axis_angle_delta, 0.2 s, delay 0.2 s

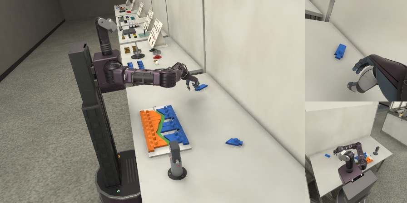R 554 -28 63, 2 7 -100, 98 18 3, 30, tips 12 18 105, 20 61 105, 6 61 105, -8 34 55, -18 33 50. Base. Camera 154 -1424 773, 8 88 -47, 98 -16 -13

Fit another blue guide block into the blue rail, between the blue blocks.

position: 6.4 8.2 -0.5; rotation: -0.16 0.08 -0.98 17.1; gripper: 3.1; thumb: 0.0 0.0 0.0; middle: 0.0 0.1 0.0; ring: 0.0 0.0 0.0; little: 0.0 0.0 0.0
base: 0.0 0.0 0.0
